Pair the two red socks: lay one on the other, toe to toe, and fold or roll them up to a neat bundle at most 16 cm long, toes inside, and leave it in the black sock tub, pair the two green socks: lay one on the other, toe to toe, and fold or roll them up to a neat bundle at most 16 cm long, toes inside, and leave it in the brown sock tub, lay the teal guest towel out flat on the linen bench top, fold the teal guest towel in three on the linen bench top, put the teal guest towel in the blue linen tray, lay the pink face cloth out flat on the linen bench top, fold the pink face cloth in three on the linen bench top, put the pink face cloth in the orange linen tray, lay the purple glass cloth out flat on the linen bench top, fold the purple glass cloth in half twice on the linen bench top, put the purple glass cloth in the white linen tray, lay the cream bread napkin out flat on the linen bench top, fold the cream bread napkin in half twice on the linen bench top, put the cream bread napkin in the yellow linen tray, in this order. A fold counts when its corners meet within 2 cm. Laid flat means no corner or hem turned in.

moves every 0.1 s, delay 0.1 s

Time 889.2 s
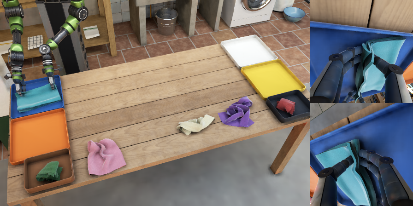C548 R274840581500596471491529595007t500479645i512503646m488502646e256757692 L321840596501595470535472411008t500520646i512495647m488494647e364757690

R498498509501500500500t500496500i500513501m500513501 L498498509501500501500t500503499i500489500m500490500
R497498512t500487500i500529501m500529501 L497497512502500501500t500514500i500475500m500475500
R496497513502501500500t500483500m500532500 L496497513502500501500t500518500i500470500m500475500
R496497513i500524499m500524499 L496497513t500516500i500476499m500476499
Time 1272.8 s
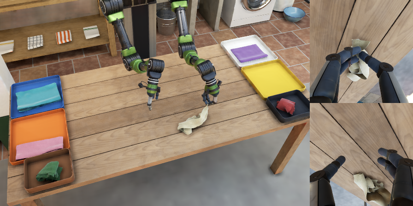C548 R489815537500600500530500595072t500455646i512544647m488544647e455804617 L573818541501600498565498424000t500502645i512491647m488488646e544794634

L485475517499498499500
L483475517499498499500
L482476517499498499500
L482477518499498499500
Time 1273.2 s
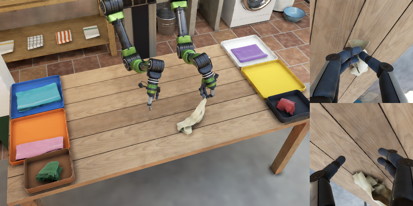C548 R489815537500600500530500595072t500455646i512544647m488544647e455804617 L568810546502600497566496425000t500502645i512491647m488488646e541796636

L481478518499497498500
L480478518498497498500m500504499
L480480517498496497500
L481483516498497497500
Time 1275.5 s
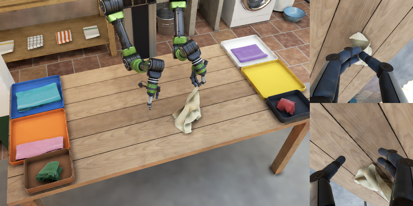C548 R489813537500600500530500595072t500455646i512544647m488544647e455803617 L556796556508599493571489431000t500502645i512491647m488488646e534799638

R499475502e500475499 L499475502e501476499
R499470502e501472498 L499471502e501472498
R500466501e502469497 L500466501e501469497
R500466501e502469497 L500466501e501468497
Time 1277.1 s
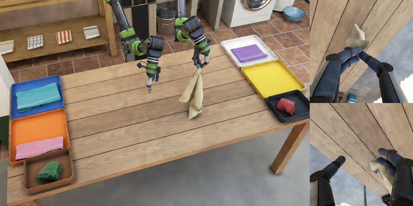C548 R489777536500600500530500595072t500455646i512544647m488544647e456768616 L556760556508599492571489431000t500502645i512491647m488488646e534764638

R499472502e500471499 L499472501e501471499
R500470501e501470499 L499470501e501471499
R500470501e501470498 L500470501e501470499
R500470501e501470498 L500470501e501470499
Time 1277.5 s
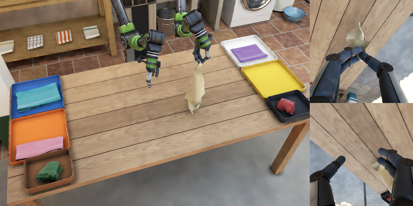C548 R489768537500600500530500595072t500455646i512544647m488544647e456760616 L556751556508599492571489431000t500502645i512491647m488488646e534755638

R500471501e501470498 L500470501e501470499
R500471501e500471499 L500471501e501471499
R499472501e500471499 L499472502e501471499
R499472501e500471499 L499472502e501471500
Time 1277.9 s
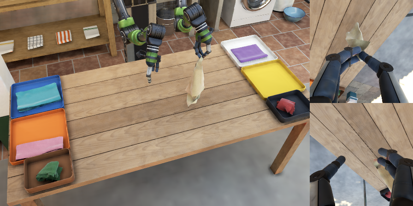C548 R489759536500600500530500595072t500455646i512544647m488544647e456750616 L556742556508599492571489431000t500502645i512491647m488488646e534746637

R499471502e500470499 L499471502e501471499
R500470502e501470499 L500470501e501470499
R500470502e501470499 L500470501e501470499
R500471501e501470499 L500471501e501471499
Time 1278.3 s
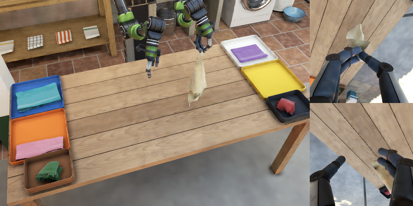C548 R489750537500600500530500595072t500455646i512544647m488544647e456741616 L556733556508599492571489431000t500502645i512491647m488488646e534737638

R500474501e500471499 L500474501e501472500
R499478501e499473501 L499478501e501474502
R499483501 L499483502
R499488501e500486500 L499488502e501486501
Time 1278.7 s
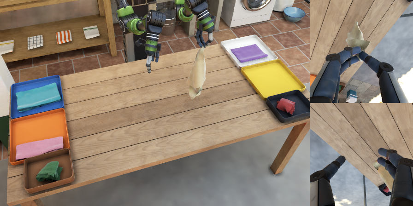C548 R489742537500600500530500596072t500455646i512544647m488544647e456732616 L556725556508599492571489431000t500502645i512491647m488488646e534728638

hold
R500496501 L500496501
hold
hold
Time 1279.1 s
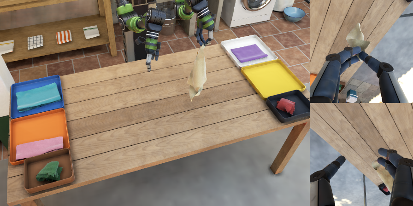C548 R489740536500600500530500595072t500455646i512544647m488544647e455729617 L556723556508599493571489431000t500502645i512491647m488488646e534725638

hold
hold
hold
hold
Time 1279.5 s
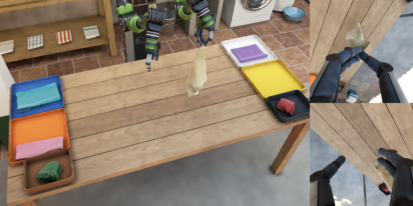C548 R489740536500600500530500595072t500455646i512544647m488544647e455729617 L556723556508599493571489431000t500502645i512491647m488488646e534725638

hold
hold
hold
hold
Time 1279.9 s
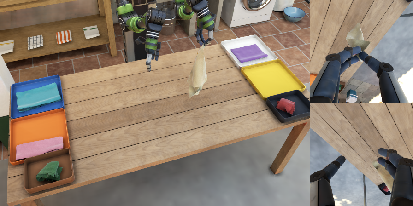C548 R489740536500600500530500595072t500455646i512544647m488544647e455729617 L556723556508599492571489431000t500502645i512491647m488488646e534725638

hold
hold
hold
hold
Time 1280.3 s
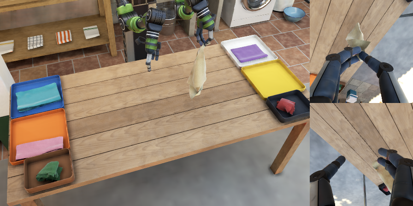C548 R489740536500600500530500595072t500455646i512544647m488544647e455729617 L556723556508599492571489431000t500502645i512491647m488488646e534725638

hold
hold
hold
hold
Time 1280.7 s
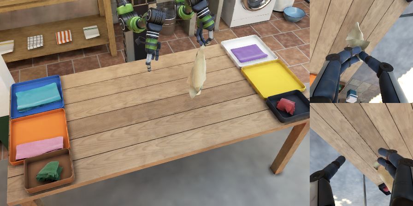C548 R489740536500600500530500595072t500455646i512544647m488544647e455729617 L556723556508599492571489431000t500502645i512491647m488488646e534725638

hold
hold
hold
hold
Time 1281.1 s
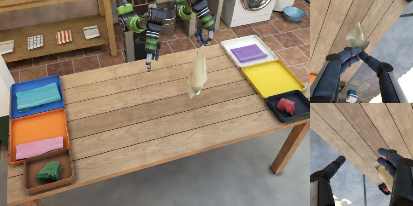C548 R489740536500600500530500595072t500455646i512544647m488544647e455729617 L556723556508599492571489431000t500502645i512491647m488488646e534725638

hold
hold
hold
hold
R497504506498503499500t500501500i500498500m500498500 L499498503498498502500
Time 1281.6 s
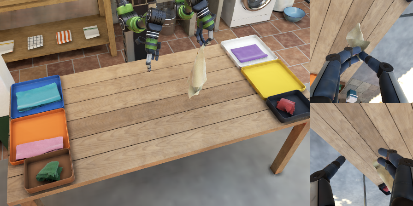C548 R489740536500600500530500595072t500455646i512544647m488544647e455729617 L556723556508599492571489431000t500502645i512491647m488488646e534725638

R495509511496507497500t500510500i500490500m500495500 L498498506496496505500
R492516517494511495500 L498499507493493508500
R491521520492515493500t500505500i500495500m500495500 L497501507491491510500
R490524521491517492500t500503500i500497500m500495500 L497503506490490512500
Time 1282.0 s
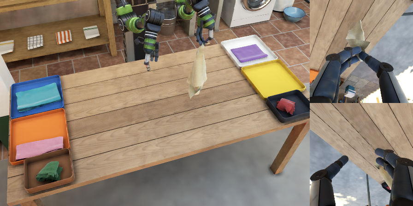C548 R487743539504600495537503593058t500463646i512536647m488540647e453732620 L556723557503599488575490435000t500502645i512491647m488488646e534726639

R489525521490518492500i500499500m500499500 L496505505490489513500
R489527521491518492500t500507498i500495499m500496499 L496506505491488515500
R489527521491518493500t500501500i500499500m500497500 L495507504491487515500
R489527521490518493500t500499500m500498500 L496506504491487516500
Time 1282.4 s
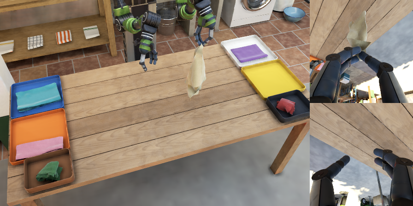C548 R484751546511598484555508583051t500467645i512534646m488536646e448740631 L554724558490597477584495446000t500502645i512491647m488489646e536729644

R489527521490518493500 L495507504491487516500
R489526521490517493500 L495506505492487516500
R490526521490516494500 L495507505492487516500
R490526521490515494500 L495507505493486516500
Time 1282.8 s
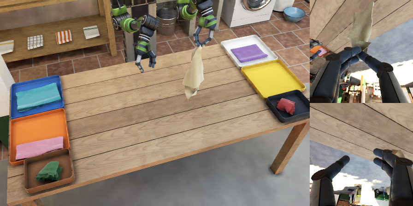C548 R481760552514595471571511569053t500465645i512534647m488535646e441745643 L552727558478591465591506458000t500502645i512491647m488489646e538732648

R491525520490514494500 L495507504493486516500
R492525519490513494500 L494507504494486516500
R492524518489512495500 L494507504494486517500
R492524518489511495500 L494507504495487517500
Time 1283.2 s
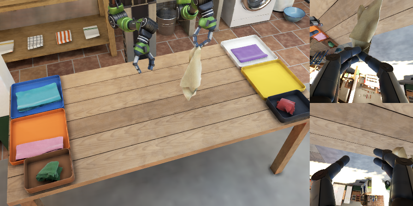C548 R478768557515590458582513556053t500465645i512534647m488535646e435748654 L550729559469583454594520472000t500502645i512491647m488489646e538736653

R492523517488511496500 L495507504495487517500
R493522516488510496500 L495508505496486517500
R494522515488509495500 L494508505496486517500
R495521514488507495500 L494508505497486517500
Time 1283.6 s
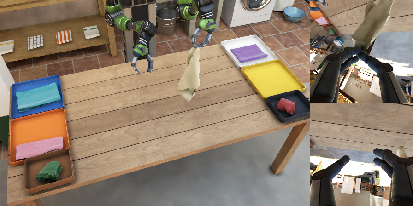C548 R476776562513583445589515544053t500465645i512534647m488535646e428750663 L549732560462574444592536485000t500502645i512491647m488489646e539738658

R497521514488506495500 L494508504497486517500
R499521515487505496500 L494508504498486517500
R502521516487504496500 L494508504498486517500
R505520517487502495500 L494508504498486517500
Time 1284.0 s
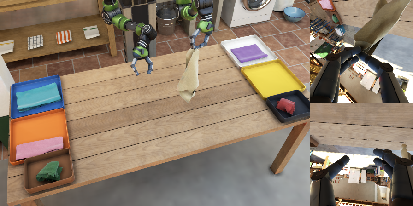C548 R475783566513573433592516535053t500465645i512534647m488535646e423750669 L547734561458564436585553497000t500502645i512491647m488489646e538741663

R508519518487500495500 L494507504499486517500
R511519519487498494500 L494507504499485517500
R514519520487496494500 L493507504500485517500
R517519522487494493500 L493508504500486517500
